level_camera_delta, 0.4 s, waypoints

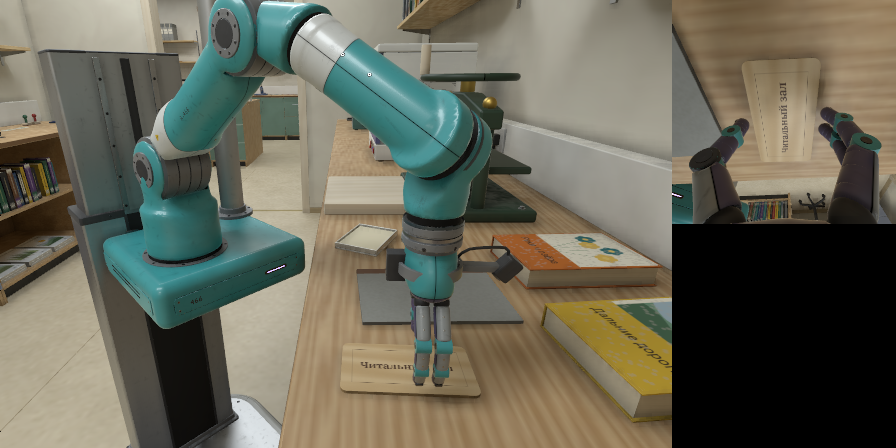R 95 282 360, 0 100 0, -6 0 -100, 72, tips 0 -44 122, 10 43 123, -10 43 123. Camera 317, 0 35 94, 100 1 0

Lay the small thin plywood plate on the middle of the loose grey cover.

R500524502500500500501t500500500i500500500m500500500
